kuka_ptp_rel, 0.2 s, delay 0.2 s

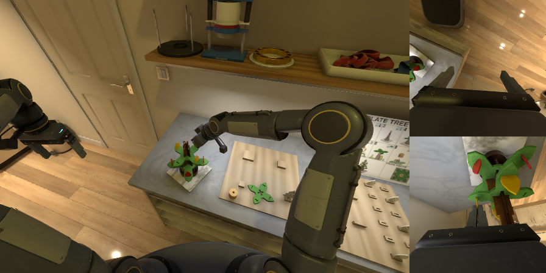R joints -10 39 16 94 -24 26 -13, 554 27 1046, 38 43 -82, -76 65 0, 2. L joints 4 11 -25 79 -13 82 -28, 400 464 1163, 0 0 -100, 0 100 0, 110. Torso joints 570. Base. Camera 54 -1 1586, 70 -2 -71, -3 -100 0

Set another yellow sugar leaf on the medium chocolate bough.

R: PTP_REL {A1 -0.12, A2 0.29, A3 -0.21, A4 0.09, A5 -0.13, A6 -0.40, A7 0.12}
R: GRIP(3.3)
